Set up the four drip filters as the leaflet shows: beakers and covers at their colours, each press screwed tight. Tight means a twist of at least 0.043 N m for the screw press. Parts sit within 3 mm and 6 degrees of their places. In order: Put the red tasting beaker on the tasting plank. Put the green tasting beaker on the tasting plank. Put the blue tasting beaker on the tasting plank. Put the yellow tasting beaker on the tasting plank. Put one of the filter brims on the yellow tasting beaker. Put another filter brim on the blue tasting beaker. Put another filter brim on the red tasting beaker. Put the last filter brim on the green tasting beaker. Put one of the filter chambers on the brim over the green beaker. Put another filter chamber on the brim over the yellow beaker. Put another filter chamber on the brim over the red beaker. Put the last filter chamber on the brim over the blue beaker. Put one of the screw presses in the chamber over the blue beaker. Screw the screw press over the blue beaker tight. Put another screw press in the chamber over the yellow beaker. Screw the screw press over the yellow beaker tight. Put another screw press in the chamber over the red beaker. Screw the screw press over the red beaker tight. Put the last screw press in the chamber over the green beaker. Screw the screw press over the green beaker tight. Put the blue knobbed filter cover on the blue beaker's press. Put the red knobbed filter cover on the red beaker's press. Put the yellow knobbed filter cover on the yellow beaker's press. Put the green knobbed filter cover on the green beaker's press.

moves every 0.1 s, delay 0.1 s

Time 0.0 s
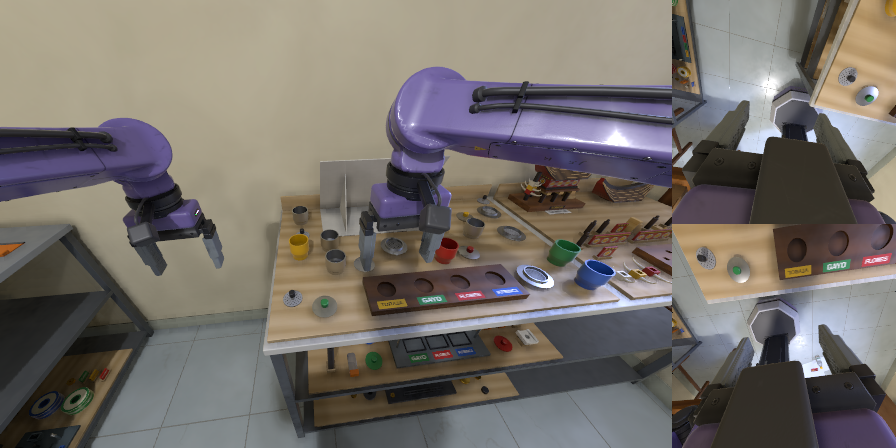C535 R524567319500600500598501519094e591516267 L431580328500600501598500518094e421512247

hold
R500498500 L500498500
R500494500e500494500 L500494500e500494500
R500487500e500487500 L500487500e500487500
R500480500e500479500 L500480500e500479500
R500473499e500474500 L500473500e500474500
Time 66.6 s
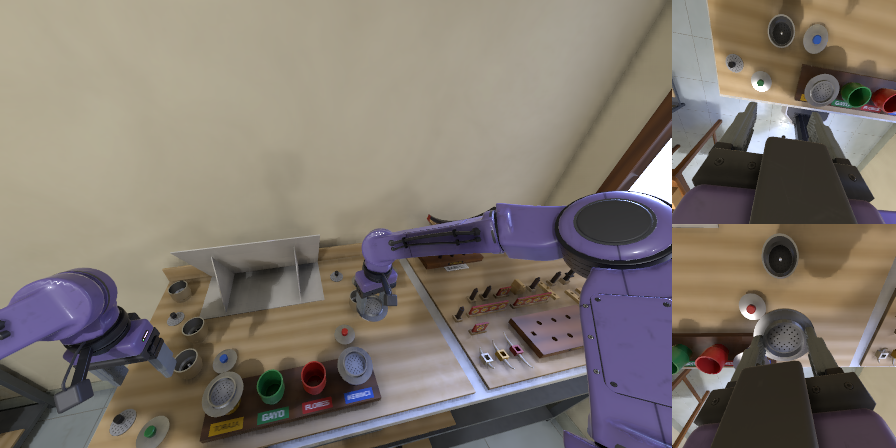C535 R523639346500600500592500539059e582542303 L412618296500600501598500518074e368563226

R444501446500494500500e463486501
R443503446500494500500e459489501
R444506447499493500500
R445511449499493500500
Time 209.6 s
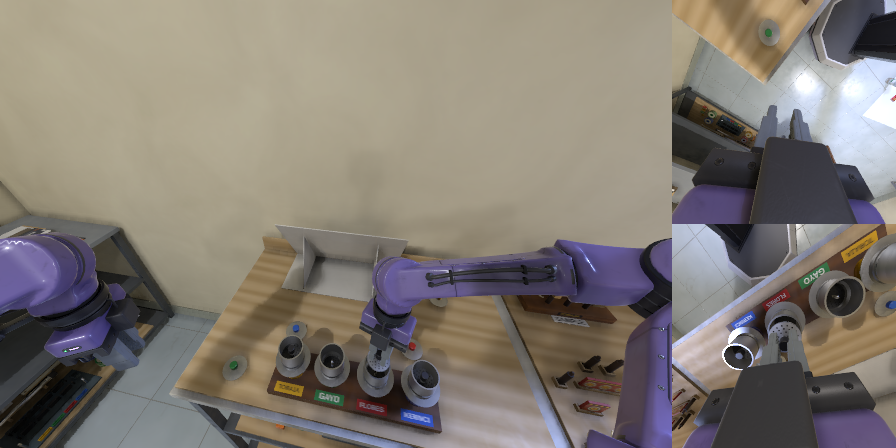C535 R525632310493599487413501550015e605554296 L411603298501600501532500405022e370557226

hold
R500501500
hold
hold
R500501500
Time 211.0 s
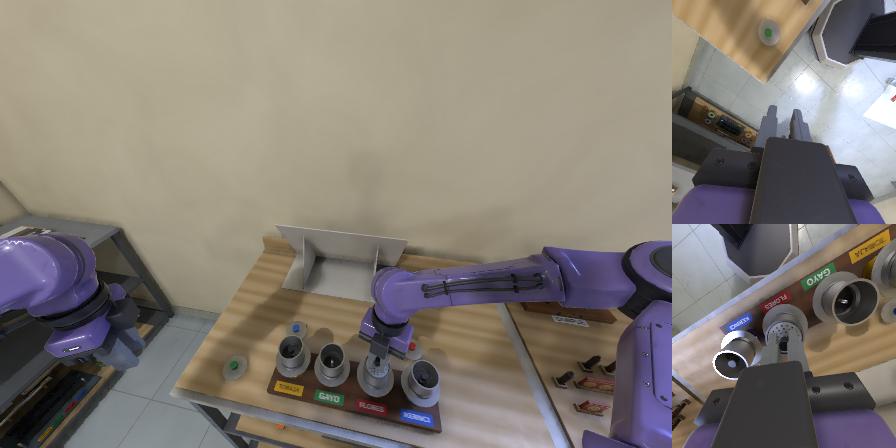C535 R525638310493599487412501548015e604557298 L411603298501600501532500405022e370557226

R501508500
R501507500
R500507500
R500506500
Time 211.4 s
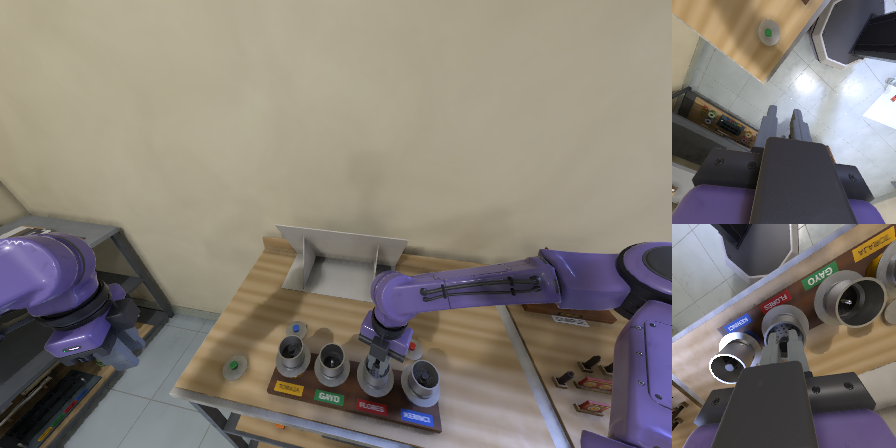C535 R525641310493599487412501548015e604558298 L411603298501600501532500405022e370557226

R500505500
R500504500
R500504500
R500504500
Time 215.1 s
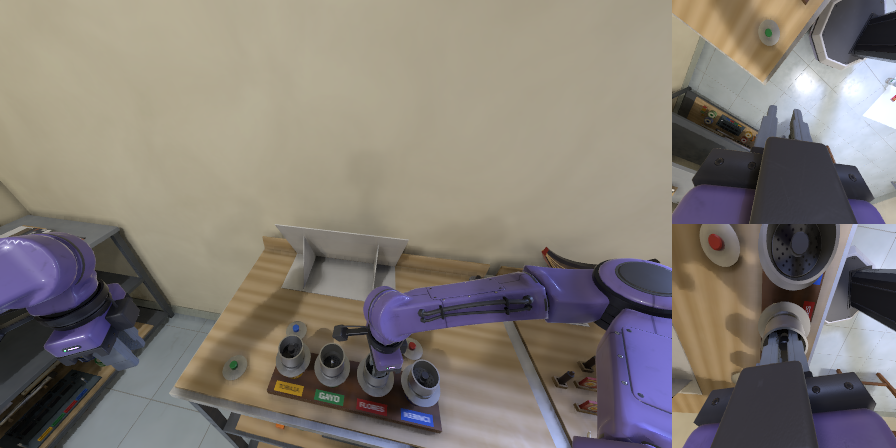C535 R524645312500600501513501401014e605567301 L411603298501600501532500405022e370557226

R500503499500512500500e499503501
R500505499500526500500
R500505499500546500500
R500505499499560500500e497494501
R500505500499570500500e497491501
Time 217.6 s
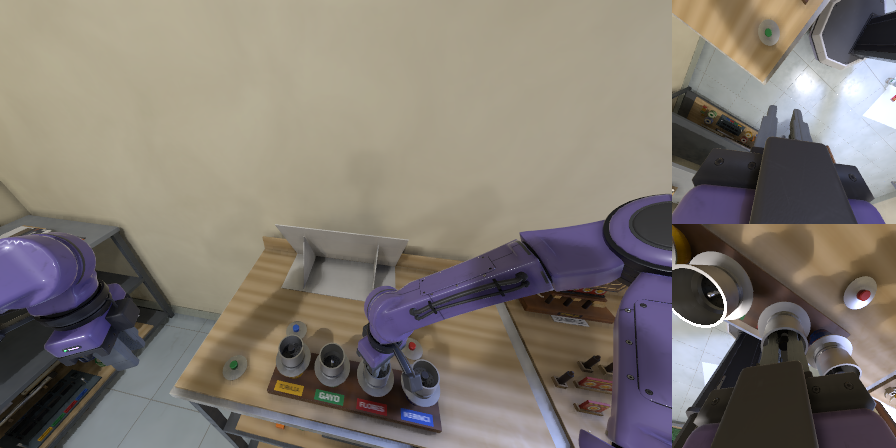C535 R524645310499600500588501547014e590540298 L411603298501600501532500405022e370557226

R501504500499577500500e472475492
R501504500499577500500e469475491
R501504500499577500500e466475489
R501504500500577500500e463475488
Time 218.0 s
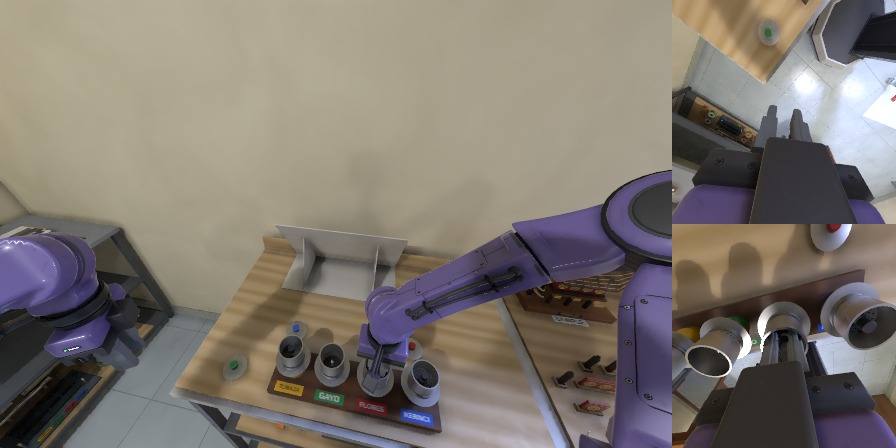C535 R523645311499600500594501466014e582532296 L411603298501600501532500405022e370557226

R501504499500577500500
R501503499500577500500e446472479
R501501500499573500500e438472473
R501501501500554500500
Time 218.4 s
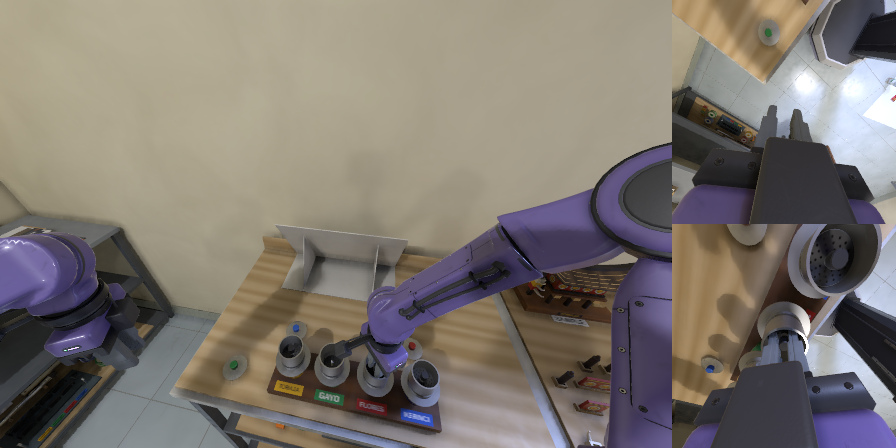C535 R523645312499600501538501408015e570523291 L411603298501600501532500405022e370557226

R501501501500531499500
hold
hold
hold
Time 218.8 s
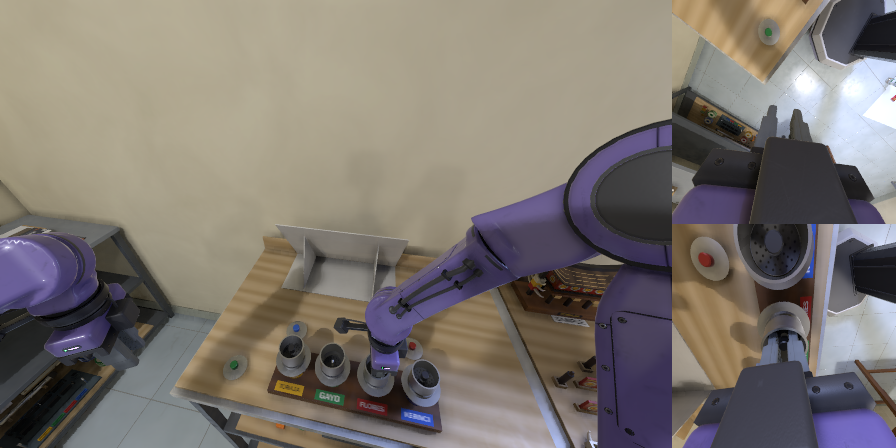C535 R524645312500600500493500400015e558518285 L411603298501600501532500405022e370557226

hold
hold
R501501500500501500514
R501501501500501500506
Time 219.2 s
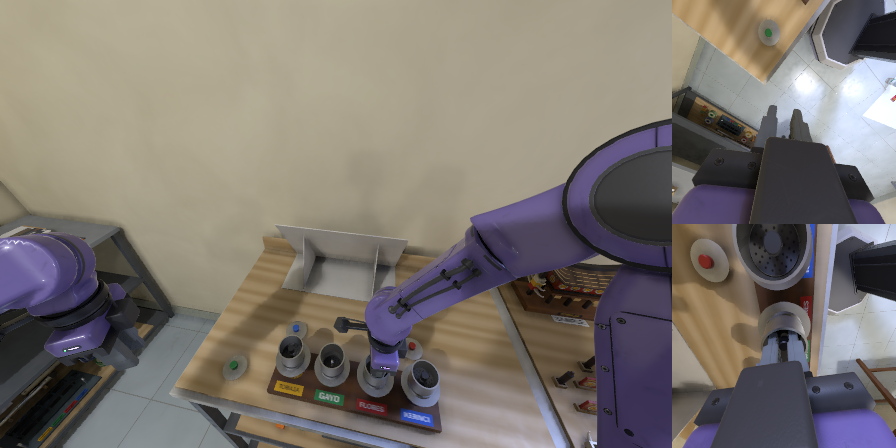C535 R524645312500600500492500400015e558518285 L411603298501600501532500405022e370557226

hold
hold
hold
hold
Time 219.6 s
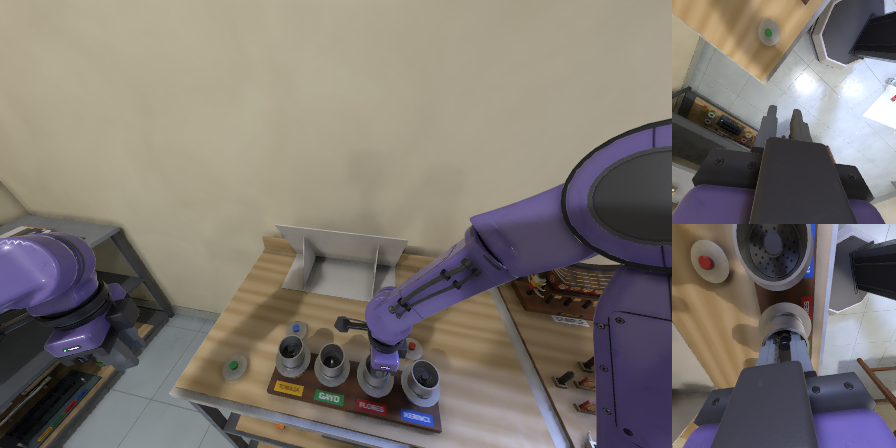C535 R524645312500600500491500400021e558518285 L411603298501600501532500405022e370557226

R500500499500487500500e498500499
R500500499500464500500
R500500499500441500500
R500499500500428500500e532511515
R500499500500423500500
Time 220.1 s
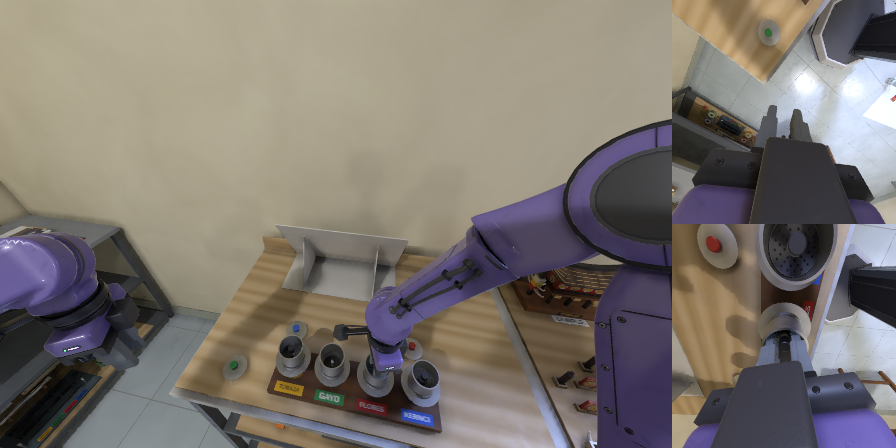C535 R524645312500600500520500402021e559518286 L411603298501600501532500405022e370557226

R501500501500422500500e541519518
R500500500500422500500e541523518
R500500500500422500500
R500500500500422500500e539527516
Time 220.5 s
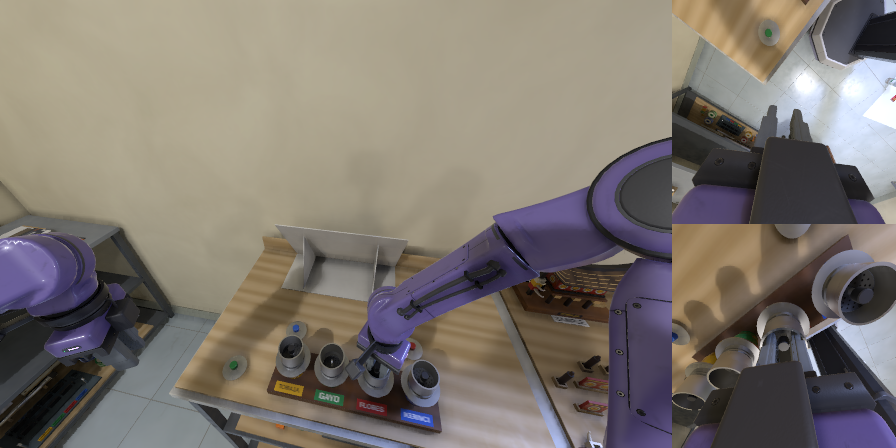C535 R523645311500600500587500451021e571524291 L411603298501600501532500405022e370557226

R500500500500422500500
R500500500500422500500e533529513
R500500500500422500500
R500500500500422500500e527528509
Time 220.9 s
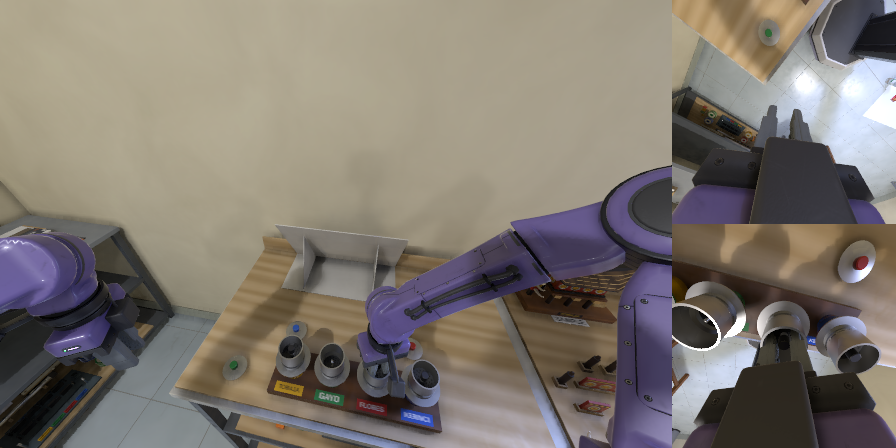C535 R524645310500600499594500535021e583532296 L411603298501600501532500405022e370557226

R499500500500422500500
R499500500500422500500e522527507
R500500501500422500500
R500500500500422500500
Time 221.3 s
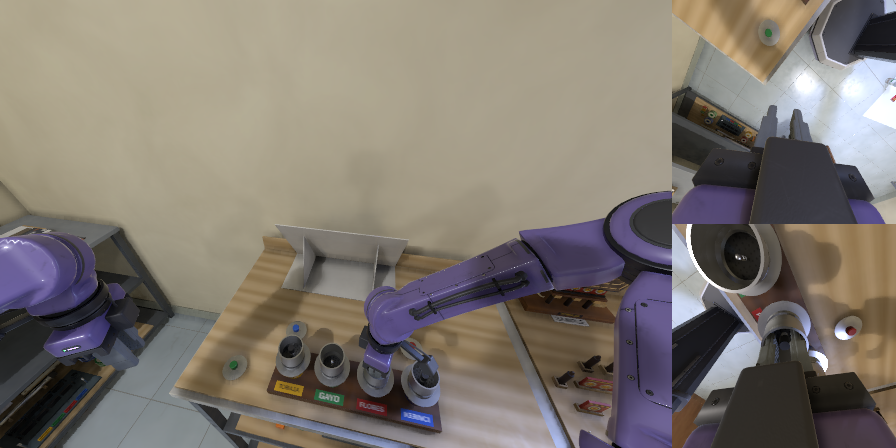C535 R524645310500600499535500594021e591541298 L411603298501600501532500405022e370557226

R501500500500422500500e517524504
R500500500500421500500
R500500500500421500500
R501500501500421500500e513521502
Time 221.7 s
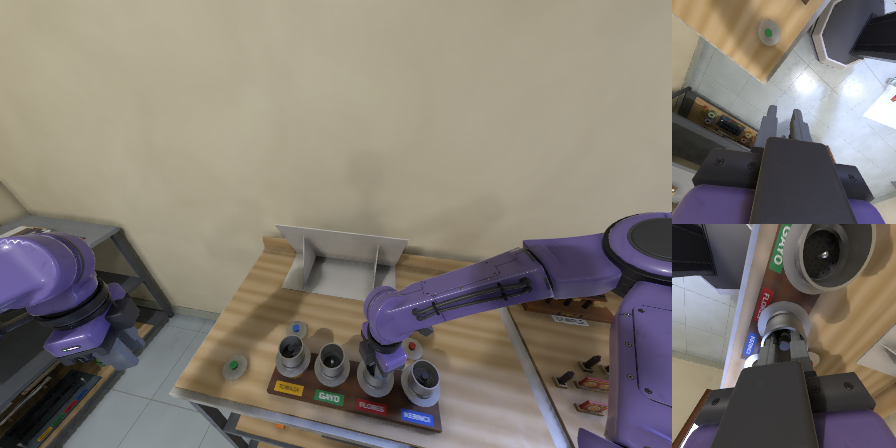C535 R525645310501600500451501587021e596548300 L411603298501600501532500405022e370557226

R501500500500422500500
R501500500500422500500
R500500500500422500500e510518501
R499500500500422500500
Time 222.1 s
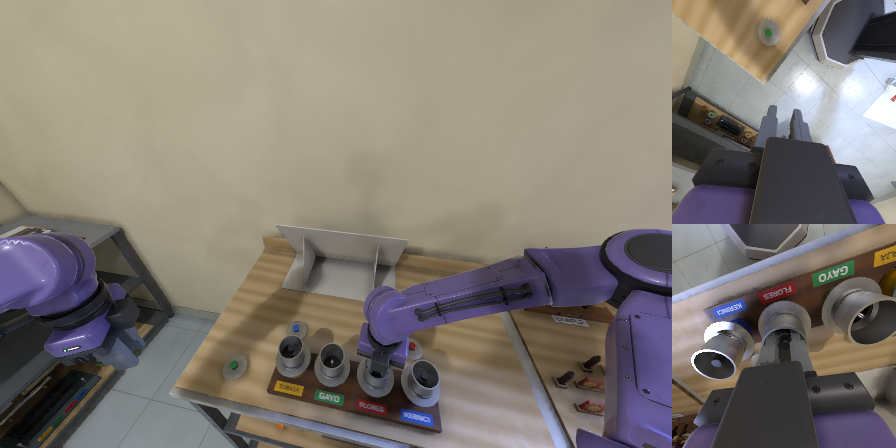C535 R526645311501600500402501519021e600555301 L411603298501600501532500405022e370557226

R499500500500421500500e509519501
R500500500500421500500
R500500500500421500500
R501500500500422500500e509520499
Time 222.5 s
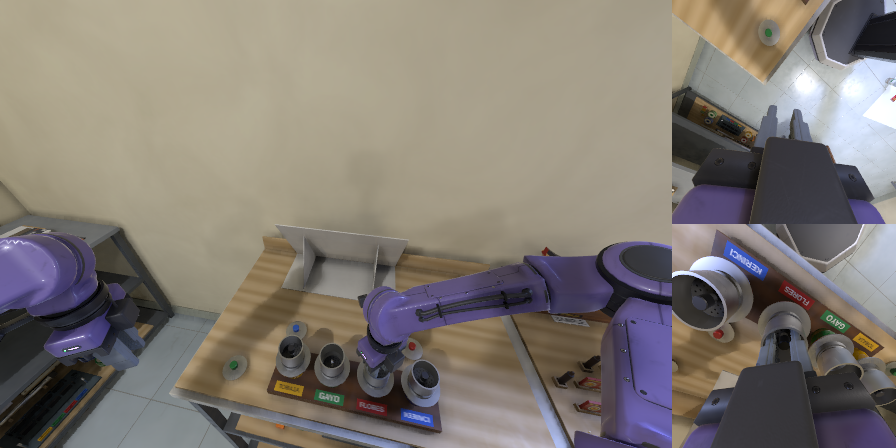C535 R525645312501600501422501438021e602560301 L411603298501600501532500405022e370557226

R500501500500422500500
R500501500499435500486e507519500
R500501500499457500500
hold
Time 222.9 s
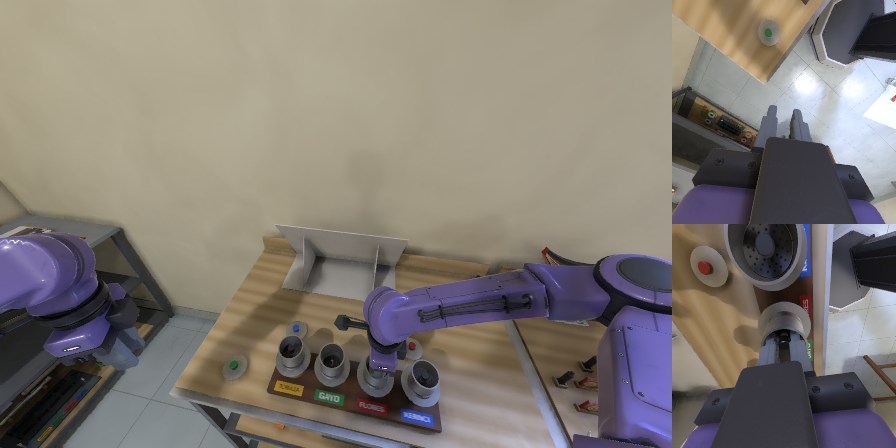C535 R524645312500600501494501400015e604566301 L411603298501600501532500405022e370557226

R500500500500493500500
R500501500500505500500
R500503500500517500500
R500504500500535500500
